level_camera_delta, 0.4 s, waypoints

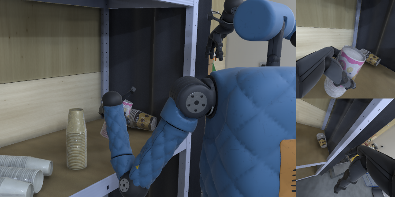R 271 92 1376, 0 100 0, -20 0 98, 96, tips 17 -13 122, 29 106 123, 6 107 125, -18 107 121. L -108 343 1344, 37 71 60, 69 22 -69, 76, tips 18 1 124, 27 -89 125, 6 -93 125, -17 -95 121. Camera 481, 1 19 98, 100 -3 0

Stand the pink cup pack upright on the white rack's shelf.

R500500500 L487516485509487471485t502472500i498519499m500511499r500502500
